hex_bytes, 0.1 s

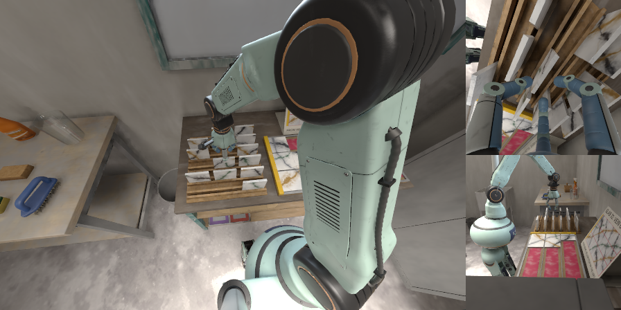R -36 557 369, 1 100 0, -12 0 99, 41, tips 0 -29 146, 25 14 146, -24 14 147. Base. Head -6 57. Camera 710, 0 84 54, 100 0 0

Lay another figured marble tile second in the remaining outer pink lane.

80E7FC805800800800B5A800800800800800800800800800800800800800800
